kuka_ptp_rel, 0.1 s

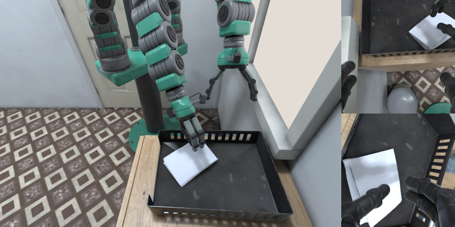R joints 23 10 -18 25 79 6 -45, 751 -334 891, 58 -12 -81, 76 -27 59, 21, tips 0 -21 146, 12 18 147, -12 18 147. L joints -36 14 10 15 -2 16 56, 741 -151 963, 32 -34 -88, -80 -60 -6, 126, tips 0 72 145, 12 -71 146, -12 -71 147. Camera 964 -590 1326, -57 46 -68, 68 73 -7

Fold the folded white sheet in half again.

R: PTP_REL {A1 2.17, A2 -0.18, A3 -1.91, A4 -0.67, A5 -2.04, A6 1.01, A7 11.51}
R: GRIP(51.3)
R: SET_thumb({thumb_x 0.0, thumb_y -5.7, thumb_z 0.0})
R: SET_index({index_x 0.0, index_y 5.7, index_z 0.0})
R: SET_middle({middle_x 0.0, middle_y 5.7, middle_z 0.0})
L: GRIP(125.6)
